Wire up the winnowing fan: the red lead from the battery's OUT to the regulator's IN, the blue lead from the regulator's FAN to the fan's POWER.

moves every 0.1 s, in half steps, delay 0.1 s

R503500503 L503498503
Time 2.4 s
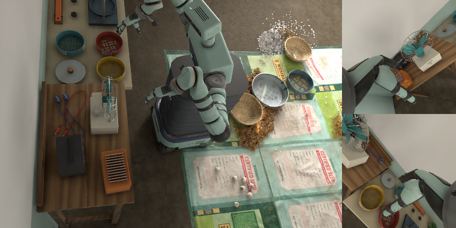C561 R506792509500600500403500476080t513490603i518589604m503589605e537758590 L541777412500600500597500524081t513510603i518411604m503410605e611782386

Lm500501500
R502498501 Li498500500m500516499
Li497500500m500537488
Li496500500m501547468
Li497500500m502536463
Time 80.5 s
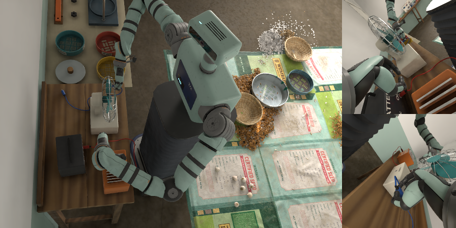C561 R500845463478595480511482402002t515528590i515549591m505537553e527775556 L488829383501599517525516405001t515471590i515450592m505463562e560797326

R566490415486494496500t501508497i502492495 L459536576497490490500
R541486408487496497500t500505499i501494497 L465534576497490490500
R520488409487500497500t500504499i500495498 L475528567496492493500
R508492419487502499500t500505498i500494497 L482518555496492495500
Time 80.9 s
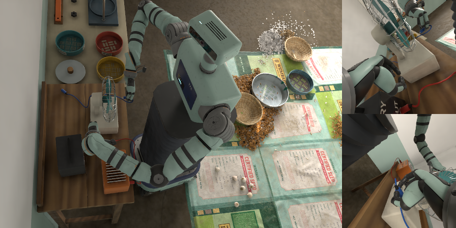C561 R513844446482594469515472405003t515528590i516549591m505537553e529795550 L478838399509598515533511406001t515471590i515450592m505463562e549799340

R504496432492504502500t501507497 L489512543499494496500
R503496451494504502500i502492496 L494506531499496498500
R504498470t501508496i502492495 L499504519
R504498484t501507497 L503500510
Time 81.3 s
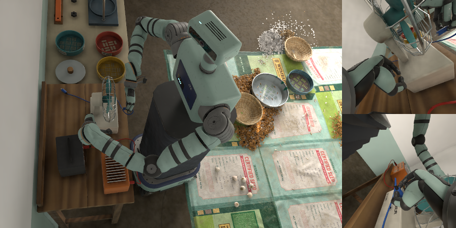C561 R513842431481591464512465407003t515527590i515549592m505537553e528810540 L474841409513598513537508407001t515471590i515450592m505463562e543799348

Rt500504498i500495497 L502498501500498500500
Rt501503499i500497498
R506500498
hold
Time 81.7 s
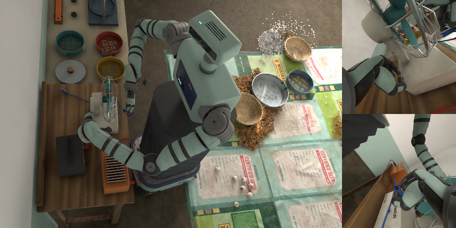C561 R513842429481591463512465407004t515527590i516549591m505537553e528811538 L474841410513598513538508408001t515471590i515450592m505463562e543799349

hold
hold
hold
hold
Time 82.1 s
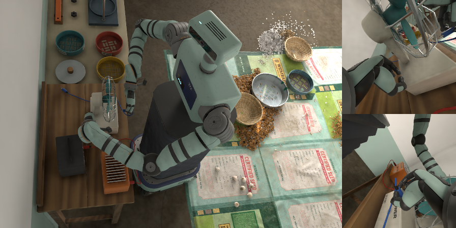C561 R513843429481591463512465407004t515527591i516549591m505537553e528811538 L474841410513598513538508408001t515471590i515450592m505463562e543799349

R507496496
hold
hold
hold
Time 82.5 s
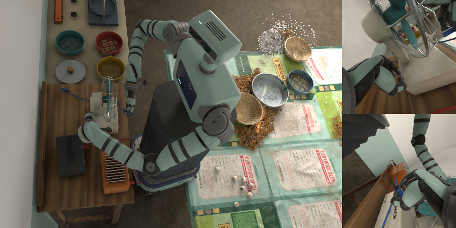C561 R513842429481591463512465407004t515527591i516549591m505537553e528811538 L474841410513598513538508408001t515471590i515450592m505463562e543799349

hold
hold
hold
hold
